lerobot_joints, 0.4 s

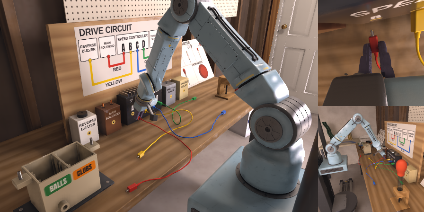R joints 7 44 3 110 14 1 -21, 625 -42 57, 42 0 -91, 1 -100 0, 13. Torso joints 531. Camera -63 600 523, 60 -69 -41, -75 -66 0
{"j1.pos": 7.4, "j2.pos": 44.3, "j3.pos": 3.2, "j4.pos": 110.2, "j5.pos": 14.3, "j6.pos": 0.9, "j7.pos": -20.6, "grip.pos": 18, "t1.pos": 531.2}

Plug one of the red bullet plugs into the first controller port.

{"j1.pos": 8.3, "j2.pos": 44.5, "j3.pos": 3.4, "j4.pos": 109.4, "j5.pos": 13.7, "j6.pos": 1.5, "j7.pos": -21.1, "grip.pos": 0, "t1.pos": 531.2}
